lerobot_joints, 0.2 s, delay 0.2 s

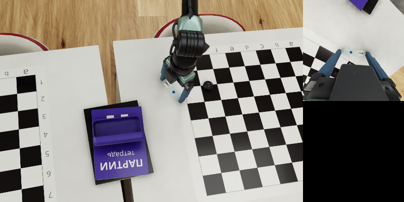R joints -20 74 93 69 -75 -81 52, 550 -142 17, 0 0 -100, -97 23 0, 80. Torso joints 530. Camera 692 -553 870, -17 36 -92, 76 64 11
{"j1.pos": -19.7, "j2.pos": 73.5, "j3.pos": 93.3, "j4.pos": 69.0, "j5.pos": -75.5, "j6.pos": -81.2, "j7.pos": 52.2, "grip.pos": 100, "t1.pos": 529.9}

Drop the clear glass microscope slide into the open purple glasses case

{"j1.pos": -19.4, "j2.pos": 73.8, "j3.pos": 94.7, "j4.pos": 68.3, "j5.pos": -76.4, "j6.pos": -79.8, "j7.pos": 52.3, "grip.pos": 100, "t1.pos": 530.6}
